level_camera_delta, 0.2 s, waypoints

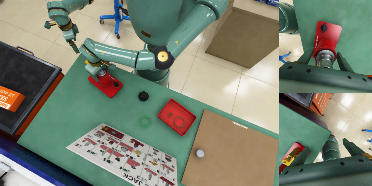R -355 721 589, 0 100 0, -30 0 96, 110. L -192 739 401, 0 100 0, -63 0 -78, 75. Base. Camera 853, 1 93 37, 100 -1 0

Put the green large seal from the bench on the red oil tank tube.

R501500500500500500500 L505490495500500500500 B500500500
